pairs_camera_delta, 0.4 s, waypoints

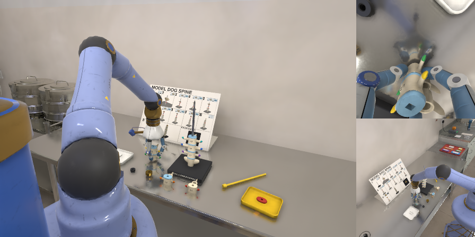R -112 163 970, -4 94 35, 29 -33 90, 23, tips 0 -22 148, 13 11 147, -16 10 148. Base. Camera 525, 4 -94 -35

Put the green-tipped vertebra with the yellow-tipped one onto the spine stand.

position x=+16 y=-135 z=-56 rotation rx=-0.2 ry=+1.0 rz=+0.1 grip=-15 thumb thumb_x=+0 thumb_y=+7 thumb_z=-2 index index_x=-6 index_y=-4 index_z=-3 middle middle_x=+8 middle_y=-6 middle_z=-3
